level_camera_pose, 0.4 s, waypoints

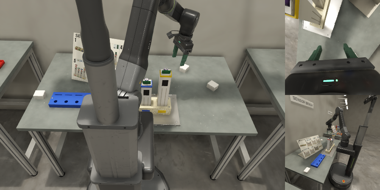R 204 659 910, -11 99 -5, -40 0 92, 73. Base. Camera 926, 1 72 70, 100 -2 0
R551665478489599495460500592073 B500500500

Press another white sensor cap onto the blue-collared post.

R563689505495600496440500580073
